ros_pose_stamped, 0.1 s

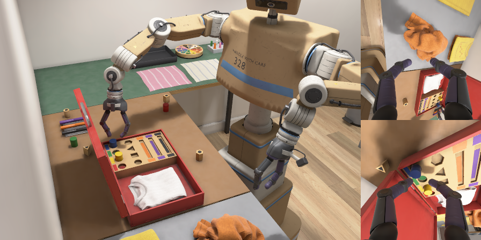R 591 -246 104, 20 19 -96, -70 71 0, 33, tips 0 -25 146, 0 25 147. L 452 351 186, 43 -4 -90, 89 -10 44, 40, tips 0 28 146, 0 -28 147. Base. Camera 1131 756 905, -55 -63 -55, -76 65 1
right_pose: {position: {x: 0.5913, y: -0.2458, z: 0.1044}, orientation: {x: -0.375, y: 0.916, z: 0.052, w: 0.129}}
right_gripper: {position: 0.0331}
right_thumb: {thumb_x: 0.0000, thumb_y: -0.0252, thumb_z: 0.1459}
right_index: {index_x: 0.0000, index_y: 0.0245, index_z: 0.1465}
left_pose: {position: {x: 0.4519, y: 0.3513, z: 0.1863}, orientation: {x: 0.725, y: 0.651, z: 0.153, w: 0.163}}
left_gripper: {position: 0.0397}
left_thumb: {thumb_x: 0.0000, thumb_y: 0.0284, thumb_z: 0.1460}
left_index: {index_x: 0.0000, index_y: -0.0278, index_z: 0.1466}
base: {forward: 0.0000, left: 0.0000, turn_left: 0.000}

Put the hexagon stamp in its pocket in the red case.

right_pose: {position: {x: 0.5620, y: -0.2191, z: 0.1152}, orientation: {x: -0.374, y: 0.918, z: 0.051, w: 0.124}}
right_gripper: {position: 0.0332}
right_thumb: {thumb_x: 0.0000, thumb_y: -0.0255, thumb_z: 0.1459}
right_index: {index_x: 0.0000, index_y: 0.0246, index_z: 0.1465}
left_pose: {position: {x: 0.4520, y: 0.3515, z: 0.1861}, orientation: {x: 0.725, y: 0.651, z: 0.154, w: 0.162}}
left_gripper: {position: 0.0398}
left_thumb: {thumb_x: 0.0000, thumb_y: 0.0286, thumb_z: 0.1460}
left_index: {index_x: 0.0000, index_y: -0.0284, index_z: 0.1465}
